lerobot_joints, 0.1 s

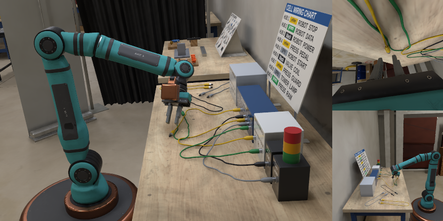R joints -8 -8 121 -40 88 122, 501 -82 52, -18 -67 -72, 97 -26 0, 26. Base. Camera 674 -1350 608, -14 92 -37, 99 12 -8
{"j1.pos": -8.1, "j2.pos": -8.2, "j3.pos": 121.0, "j4.pos": -39.8, "j5.pos": 88.4, "j6.pos": 121.9, "grip.pos": 24, "forward.pos": 0.0, "left.pos": 0.0, "turn_left.pos": 0.0}

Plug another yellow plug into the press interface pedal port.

{"j1.pos": -7.7, "j2.pos": -8.2, "j3.pos": 121.4, "j4.pos": -40.0, "j5.pos": 88.0, "j6.pos": 121.9, "grip.pos": 24, "forward.pos": 0.0, "left.pos": 0.0, "turn_left.pos": 0.0}
